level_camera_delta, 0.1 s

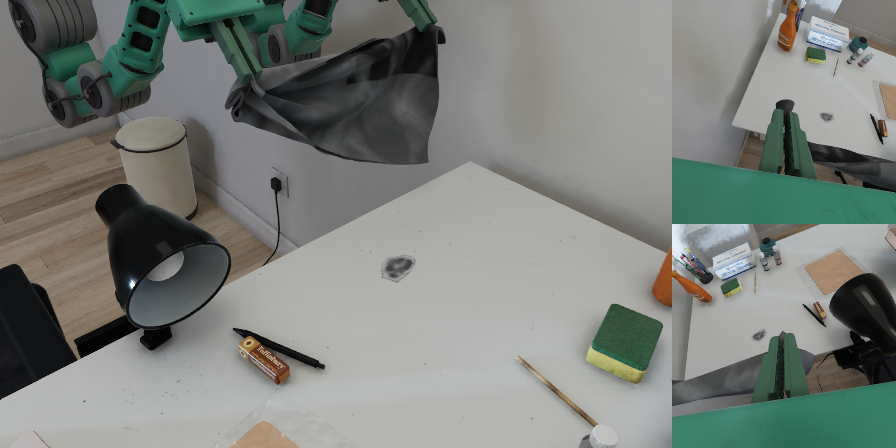R -104 268 684, 46 64 -61, -80 0 -60, 5. L 154 268 904, 54 64 -54, -71 0 -70, 5. Base. Camera 1290, 0 58 81, 100 0 0

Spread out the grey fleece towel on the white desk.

R502521502500500501495 L501522501501500500502 B500500500
